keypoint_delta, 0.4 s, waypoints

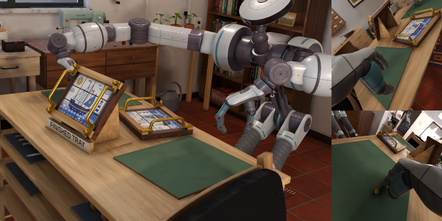R -386 663 2104, 2 100 -2, 73 -3 -68, 7, tips 21 39 154, 30 66 154, 6 67 155. L 295 572 1539, 0 100 0, 100 0 4, 66, tips 21 -15 153, 30 -101 155, 5 -101 154. Base. Camera 693, 2 32 95, 100 -8 0

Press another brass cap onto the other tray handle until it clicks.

R500494500506499495497499504t501512497i500495498m500495498 L500500500t500500500i500500500m500501500 B500500500
